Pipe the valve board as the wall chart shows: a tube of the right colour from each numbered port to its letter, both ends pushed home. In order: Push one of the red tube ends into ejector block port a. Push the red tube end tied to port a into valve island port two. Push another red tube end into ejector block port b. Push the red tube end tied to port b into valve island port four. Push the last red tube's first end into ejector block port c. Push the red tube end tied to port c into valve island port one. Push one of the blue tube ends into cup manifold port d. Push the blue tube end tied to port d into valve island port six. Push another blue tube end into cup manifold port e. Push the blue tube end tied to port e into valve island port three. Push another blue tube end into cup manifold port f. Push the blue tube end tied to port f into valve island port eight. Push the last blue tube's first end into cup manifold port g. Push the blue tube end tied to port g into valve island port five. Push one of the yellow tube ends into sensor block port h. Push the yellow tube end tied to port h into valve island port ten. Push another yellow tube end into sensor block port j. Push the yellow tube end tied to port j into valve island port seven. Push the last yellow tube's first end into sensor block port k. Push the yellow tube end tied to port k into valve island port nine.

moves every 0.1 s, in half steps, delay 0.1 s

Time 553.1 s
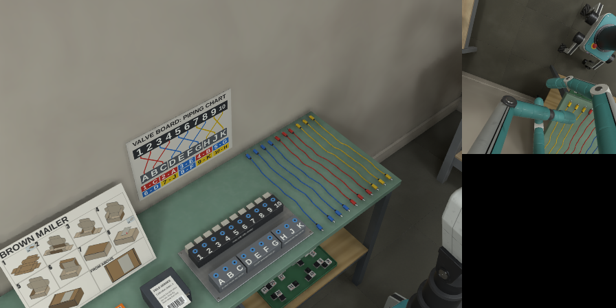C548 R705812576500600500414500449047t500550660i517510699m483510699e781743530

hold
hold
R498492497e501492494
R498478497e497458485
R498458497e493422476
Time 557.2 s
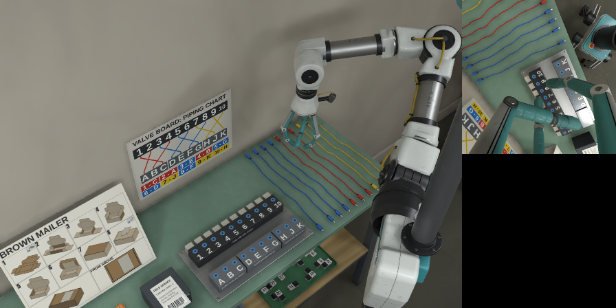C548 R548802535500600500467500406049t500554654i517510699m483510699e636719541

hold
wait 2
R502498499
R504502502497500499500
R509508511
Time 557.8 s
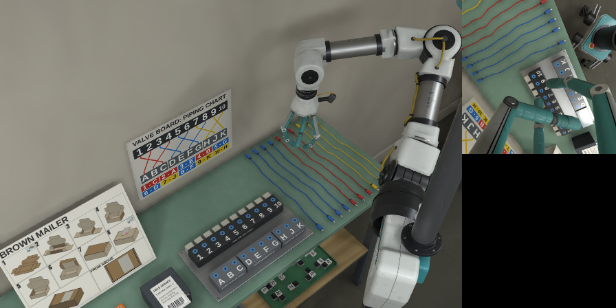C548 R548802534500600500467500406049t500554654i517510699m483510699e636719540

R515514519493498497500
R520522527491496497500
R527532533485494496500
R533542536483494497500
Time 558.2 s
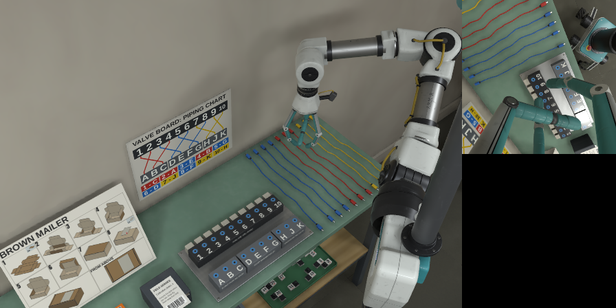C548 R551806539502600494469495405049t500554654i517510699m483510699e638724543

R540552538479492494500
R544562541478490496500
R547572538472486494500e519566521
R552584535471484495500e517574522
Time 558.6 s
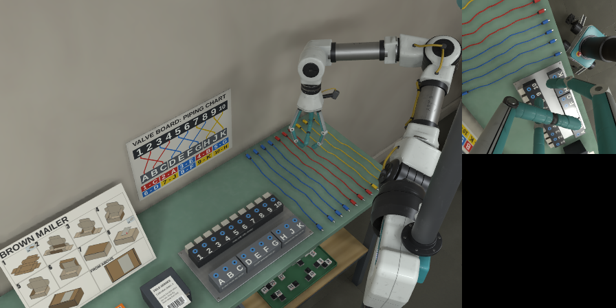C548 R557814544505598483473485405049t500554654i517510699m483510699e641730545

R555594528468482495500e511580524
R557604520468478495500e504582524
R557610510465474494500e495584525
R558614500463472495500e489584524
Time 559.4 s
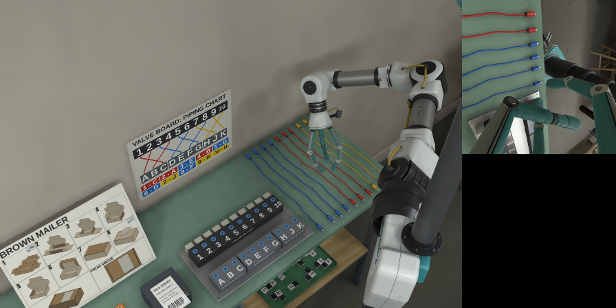C548 R578852546521581445500444417049t500554654i517510699m483510699e641761553

R551596476464464500500e453568519
R551586476466464499500e452560515
R549576480468464499500
R548566482471466500500
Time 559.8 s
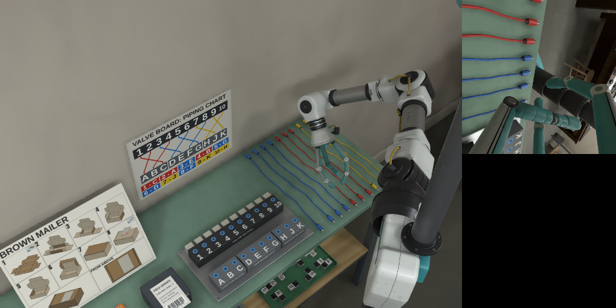C548 R586865542532569435514429431049t500554654i517510699m483510699e635769555

R544556487473468499500e452548510
R542544491476470499500e452534510
R537534497478472500500e451526509
R533526502481476501500e451520509
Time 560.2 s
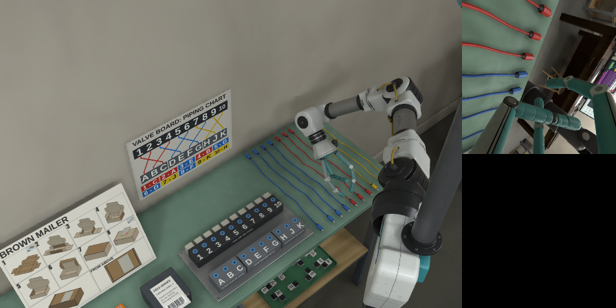C548 R594874540545558432525419447049t500554654i517510699m483510699e627777557

R529520505484480498500e454516507
R525514505487482499500
R519508504490486499500
R517504503493490500500
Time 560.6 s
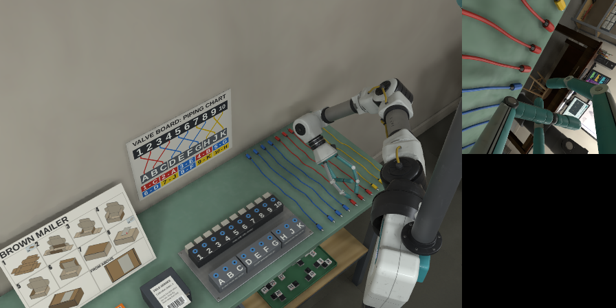C548 R600878541554551433531414460049t500554654i517510699m483510699e620780558

R511502502496494498500
R507500500499496498500
hold
hold
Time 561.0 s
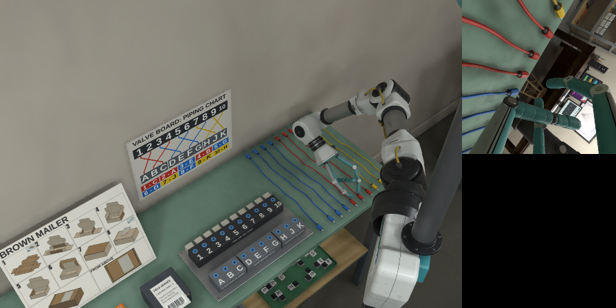C548 R601878542556549433531413462049t500554654i517510699m483510699e618781558

R499496496
hold
hold
hold
R503506498
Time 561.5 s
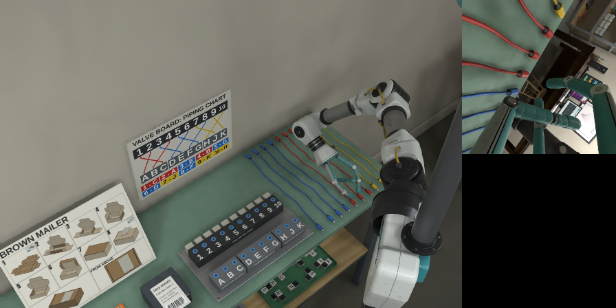C548 R601878542556549433531413462049t500554654i517510699m483510699e618780558

R503514498500502500500
R503526498501504502500
R503532498501506502500
R506536498501506502500
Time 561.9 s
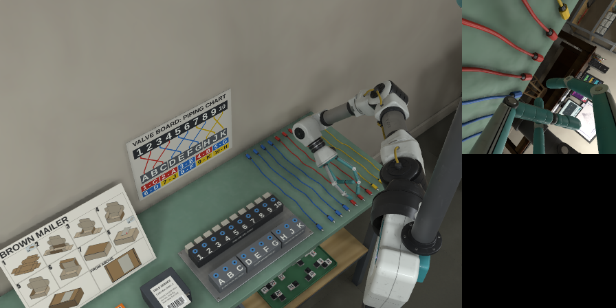C548 R601882542555549432531413462049t500554654i517510699m483510699e617782558

R506536498500506500500
R503532498e476520499
R503526498e476516499
R501520497
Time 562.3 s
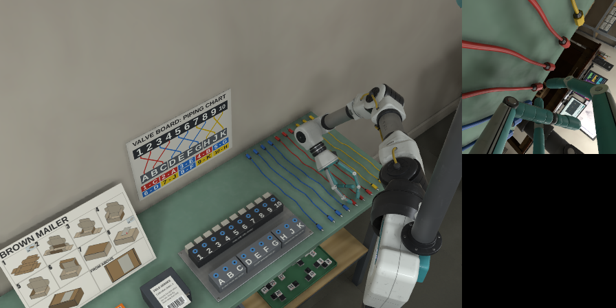C548 R602888542553549431530413461049t500554654i517510699m483510699e615785558

R501514497501500502500
R502508496
hold
hold
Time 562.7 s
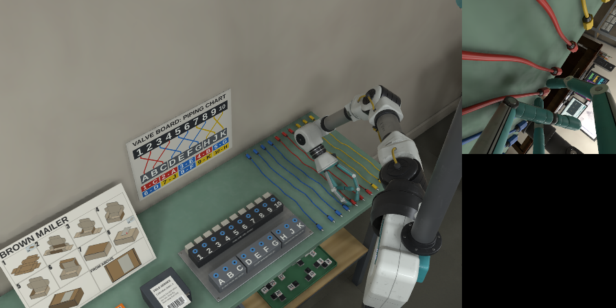C548 R602890542553550431530413461049t500554654i517510699m483510699e613786558

hold
Ri495498501m505498501
hold
Ri495497500m505497500
Ri494496499m506496499
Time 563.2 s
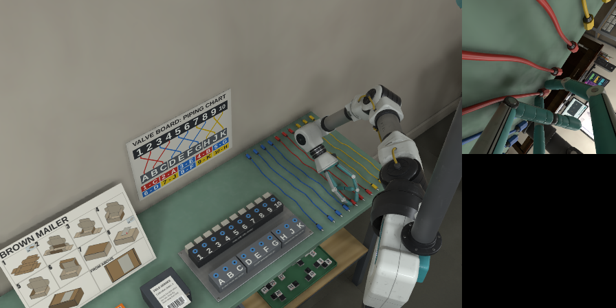C548 R602890542553550431531413461043t500554654i513508700m487508700e613786558

Ri493496499m506496499
Ri494495499m506496499
Ri493495498m507495498
Ri492494497m508494498
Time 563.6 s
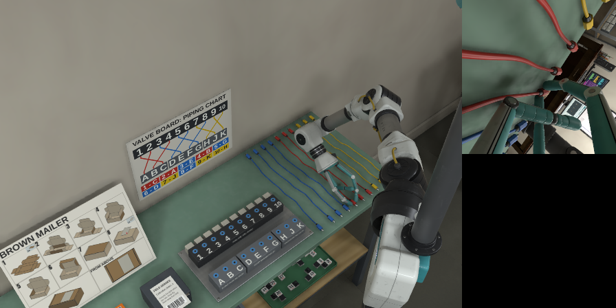C548 R602890542553550431530413461040t500554654i511507701m489507701e613786558

Ri491493496m509494497
Rm509494496
Rm510494496
Ri490494496
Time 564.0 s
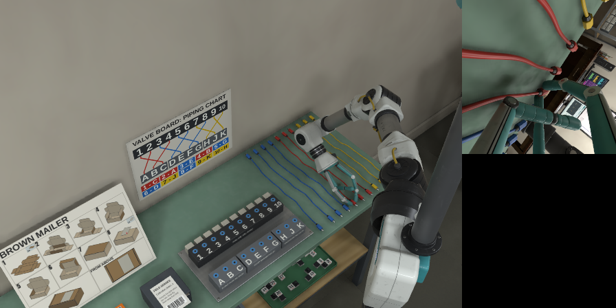C548 R602890542553549431530413461039t500554654i511506700m489506700e613786558

Rm509494497
Ri492495497
R500486500502500503500
R500462500506500506500
R498426504513502508500m509496497
R496392508518508509500i492500498m508500498
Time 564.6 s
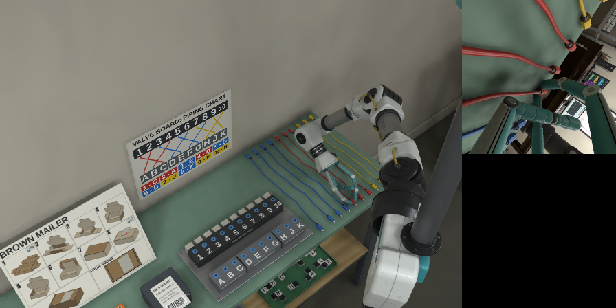C548 R602887542552552432532414459037t500554654i511502700m490502700e618782558

R489364517525518512500i492499498m508499498
R484344527532530515500
R478332536537540516500
R474328541540546517500e630466450
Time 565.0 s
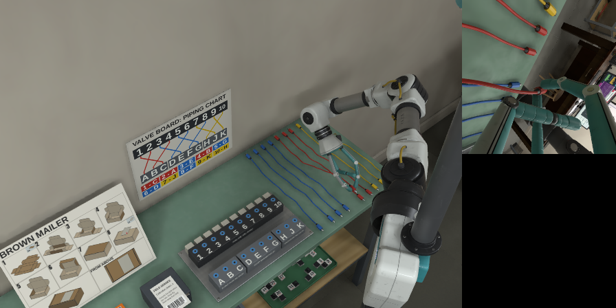C548 R598866546540566436533425443037t500554654i511503700m490502700e640770553

R468330545539552515500
R461336550535558513500
R449344558528562510500
R437354564520566508500e508498494
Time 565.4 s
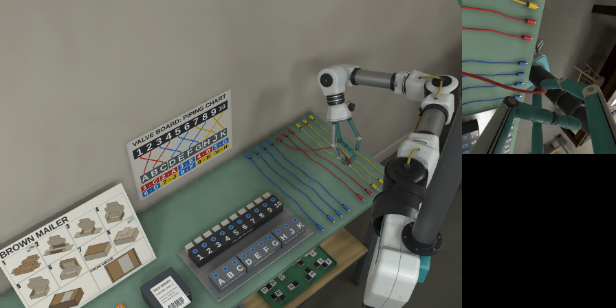C548 R592842554517581444520442421037t500554654i511503700m490502700e654767547

R423366572512570507500e483504511
R412380577503574505500e456506524
R402390580495574503500
R389402576489572502500
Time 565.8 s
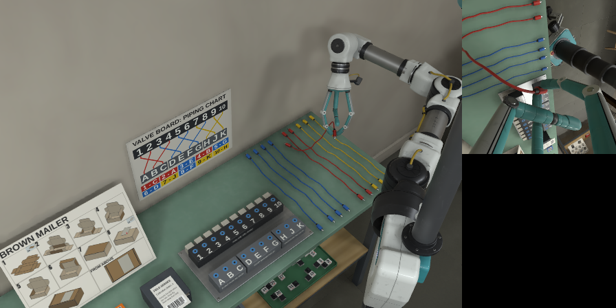C548 R577817568489586451484449415037t500554654i511503700m490502700e652767548

R377410567484566506500
R367420557482560509500
R358432539480552513500
R349442518478544517500
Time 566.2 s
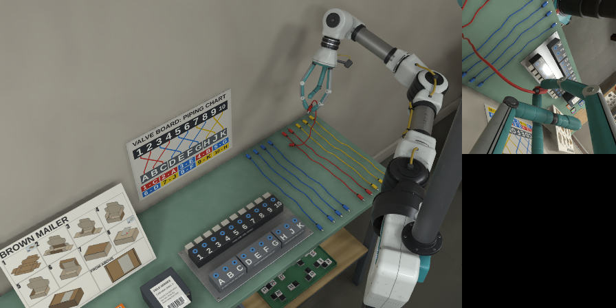C548 R554802580468581451456441432037t500554654i511503700m490502700e637766555

R344454493479534519500
R344464467482526519500
R345472444485520517500
R349478425487516516500
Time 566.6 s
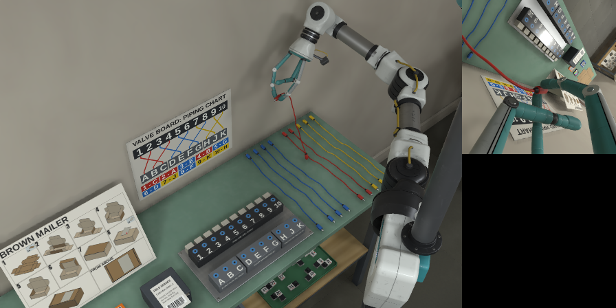C548 R527794580451571450451429449037t500554654i512503700m490502700e626767558

R353486413487512513500
R358490405489510512500
R359492399491508511500e443504509
R360494398493506512500e438500508
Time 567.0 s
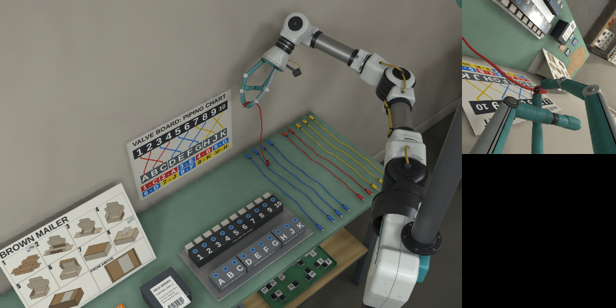C548 R501791566442563449452423458037t500554654i512503700m490502700e617768559

R361498395493506512500e430502506
R363508394495506511500
R369520390
R378530382498502504500
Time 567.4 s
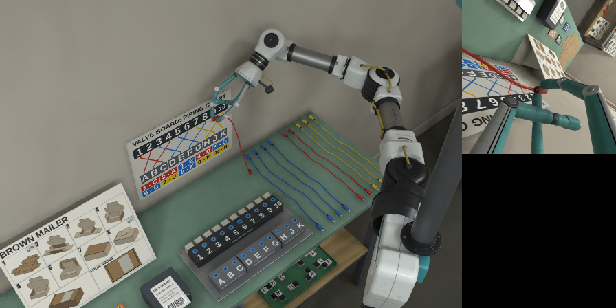C548 R476792548437558448455419462037t500554654i512503700m490502700e604768560

R395534370
R414536356498500501500
R439534343498498501500
R464530334500494500500
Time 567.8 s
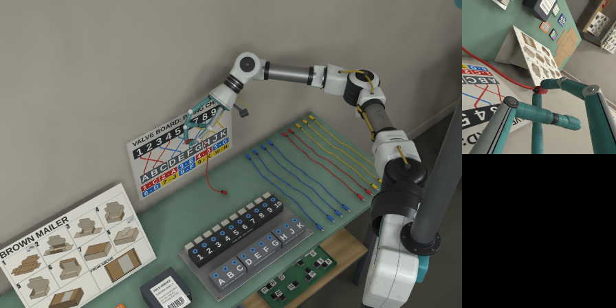C548 R458798527437557448456418463037t500554654i512503700m490502700e591771559

R489528332500482500500
R509528333501464502500e450514490
R527534341500444500500e442520485
R542540350500428500500e429528480
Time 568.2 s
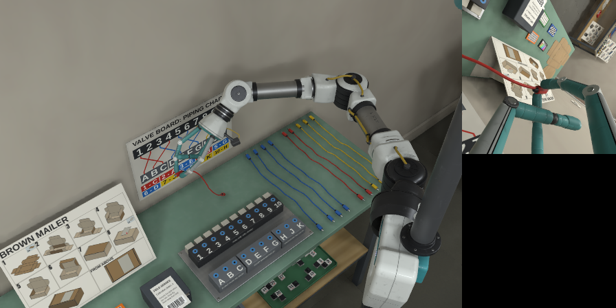C548 R456803502442557442459418459037t500554654i512503700m490502700e585772558

R553544362502418499500e416534471
R561550375508414497500
R564552393519416497500
R563554408537422495500
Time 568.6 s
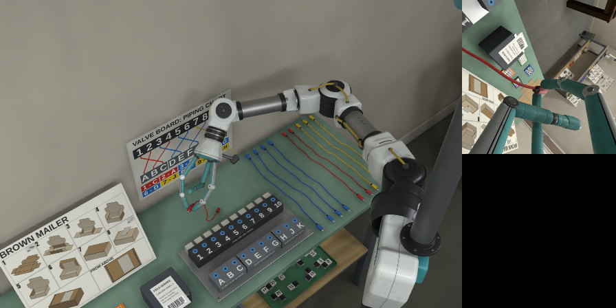C548 R466811477472559424481419445037t500554654i512503700m490502700e572776553

R562552423554430498500
R559552437564438503500
R557554448570444509500
R553556457574448514500
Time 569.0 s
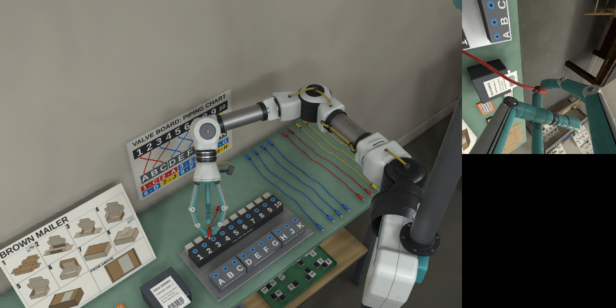C548 R479823463506580441512441420037t500554654i512503700m490502700e553769544

R551558464575452520500
R549564470575454527500
R546570475574456532500
R543578478572456536500
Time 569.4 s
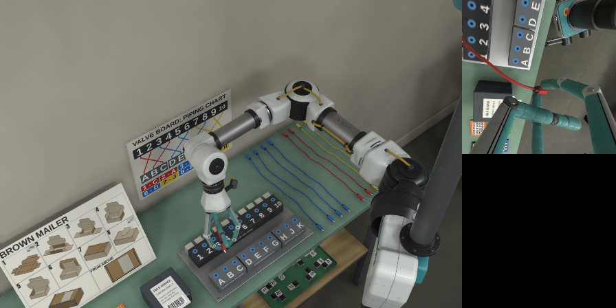C548 R488835460506598483541482411037t500554654i512503700m490502700e543759536

R533584481567458540500e435456428
R520590480561462541500e430474419
R498588475554468541500e422492403
R472584468545476535500e418516391
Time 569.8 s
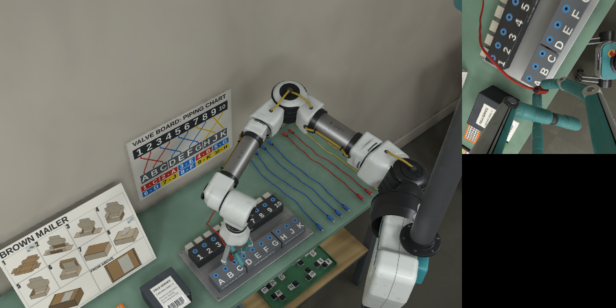C548 R491850459483596520560526425037t500554654i512503700m490502700e531754522

R455574475533486528500
R452568493521494517500
R461558514
R471546522
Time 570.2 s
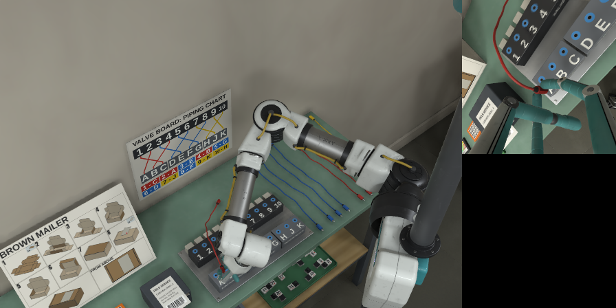C548 R484861457467588535561548436037t500554654i512503700m490502700e522757510

R482532519
hold
hold
hold
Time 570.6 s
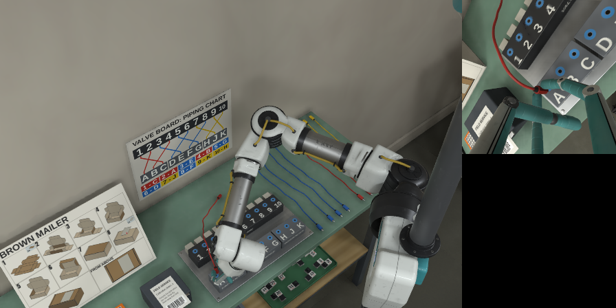C548 R480868461466587536560549437037t500554654i512503700m490502700e522762510

hold
hold
hold
hold
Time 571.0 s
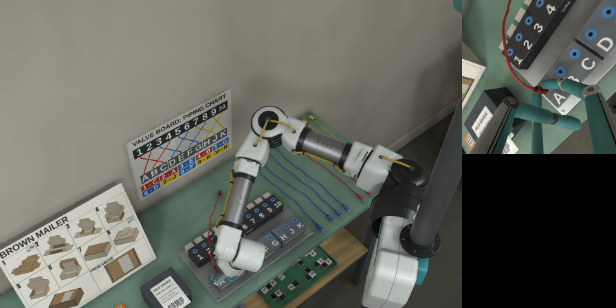C548 R480868461466587536560549437037t500554654i512503700m490502700e522762510

R501498497
hold
hold
hold
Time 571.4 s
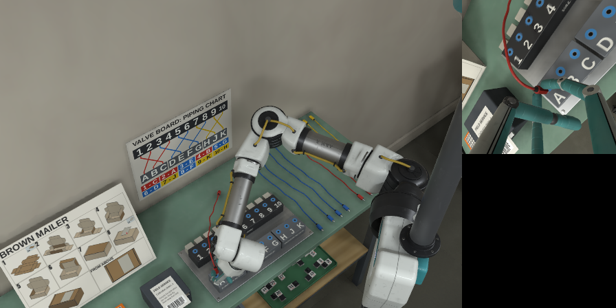C548 R480868461466587536560549437037t500554654i512503700m490502700e522762510

hold
hold
hold
hold
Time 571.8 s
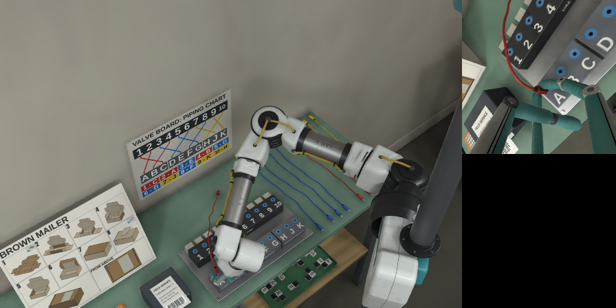C548 R480868461466587536560549437037t500554654i512503700m490502700e522762510

hold
hold
hold
hold
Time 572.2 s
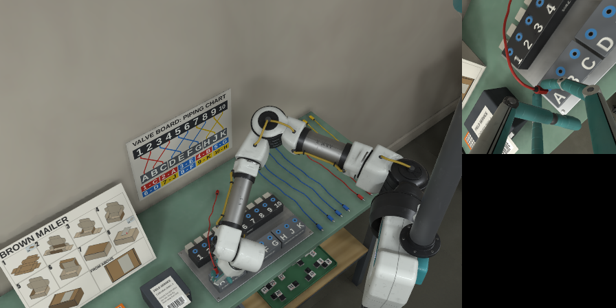C548 R480868461466587536560549437037t500554654i512503700m490502700e522762510

hold
hold
hold
hold
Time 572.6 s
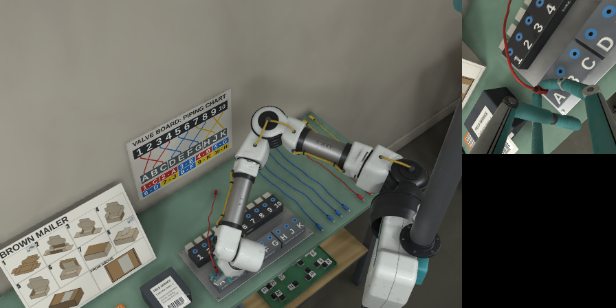C548 R480868461466587536560549437037t500554654i512503700m490502700e522762510

hold
hold
hold
hold
